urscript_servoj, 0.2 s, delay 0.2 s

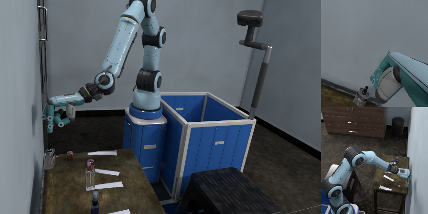R joints -49 -2 45 99 -110 37 153, 766 424 160, 37 21 -90, 93 -8 36, 0, tips 25 52 95, 21 56 148, 7 52 88, -12 48 79, -26 46 71. Camera 742 1327 590, -38 -86 -34, -92 36 12
servoj([-0.8605, -0.0404, 0.7872, 1.7338, -1.9112, 0.6528, 2.6701])
rq_move(255)
set_thumb([0.025, 0.052, 0.095])
set_index([0.021, 0.056, 0.148])
set_middle([0.007, 0.052, 0.088])
set_ring([-0.012, 0.048, 0.079])
set_little([-0.026, 0.046, 0.071])

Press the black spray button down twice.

servoj([-0.8503, -0.0163, 0.8429, 1.6967, -1.9748, 0.6638, 2.7406])
set_thumb([0.025, 0.053, 0.096])
set_index([0.021, 0.057, 0.148])
set_middle([0.007, 0.052, 0.089])
set_little([-0.026, 0.046, 0.072])
